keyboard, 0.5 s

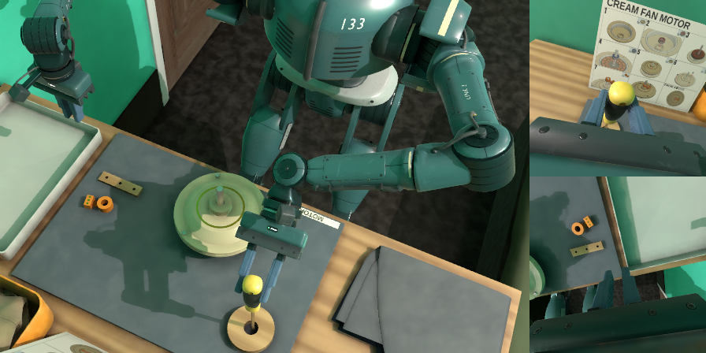R -351 919 750, 0 100 0, -90 0 43, 15. L 15 908 371, -32 44 -84, -93 0 36, 33. Base. Camera 1104, 3 83 55, 100 -4 0

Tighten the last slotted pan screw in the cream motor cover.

L> w1 i5 l2 x33
